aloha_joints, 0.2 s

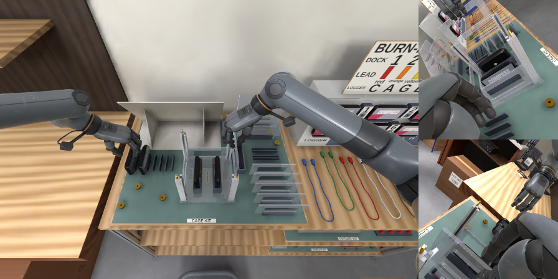R joints 41 51 -41 107 95 -74 -47, 506 -90 278, -3 2 -100, -13 99 2, 1, tips 17 38 124, 24 56 125, 6 54 124, -13 52 120. L joints 75 80 -98 97 138 -43 -78, 516 285 212, -1 0 -100, -16 99 0, 33, tips 16 -22 124, 26 -72 125, 6 -71 125, -15 -72 121. Torso joints 886. Base. Head -1 52. Camera 126 -1 774, 62 -1 -78, -1 -100 0
[1.302, 1.394, -1.712, 1.700, 2.415, -0.759, -1.360, 0.35, 0.016, -0.022, 0.124, 0.026, -0.072, 0.125, 0.006, -0.071, 0.125, -0.015, -0.072, 0.121, 0.714, 0.896, -0.714, 1.872, 1.658, -1.294, -0.823, 0.01, 0.017, 0.038, 0.124, 0.024, 0.056, 0.125, 0.006, 0.054, 0.124, -0.013, 0.052, 0.120, 0.886, 0.000, 0.000, 0.000, -0.011, 0.900]

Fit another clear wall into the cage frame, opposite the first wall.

[1.303, 1.395, -1.712, 1.701, 2.415, -0.759, -1.360, 0.35, 0.016, -0.022, 0.124, 0.026, -0.072, 0.125, 0.006, -0.072, 0.125, -0.015, -0.072, 0.121, 0.708, 0.893, -0.720, 1.867, 1.650, -1.288, -0.829, 0.00, 0.019, 0.059, 0.116, 0.023, 0.044, 0.120, 0.006, 0.051, 0.122, -0.013, 0.048, 0.119, 0.886, 0.000, 0.000, 0.000, -0.011, 0.900]
